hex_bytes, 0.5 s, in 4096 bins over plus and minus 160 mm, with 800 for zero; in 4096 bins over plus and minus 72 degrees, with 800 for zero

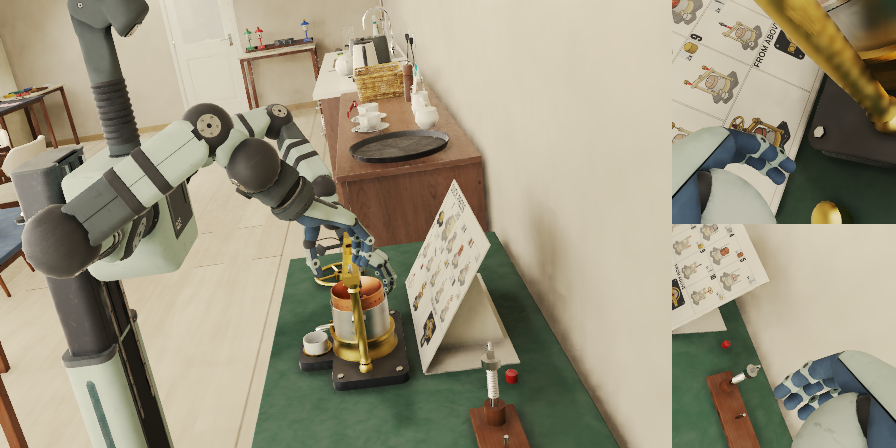R -56 378 863, 0 100 0, 91 0 41, 49, tips 12 8 104, 17 70 106, 4 70 105, -11 70 102. L -10 697 1416, 0 100 0, -85 0 52, 49, tips 12 -8 104, 20 -70 106, 5 -70 105, -9 -34 56. Base. Camera 759, -5 34 94, 99 15 0

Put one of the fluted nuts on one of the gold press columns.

8008008008008008006588008008008008008008008008008008008007CB84499C800800800648800800800800800800800800800800800800800800800
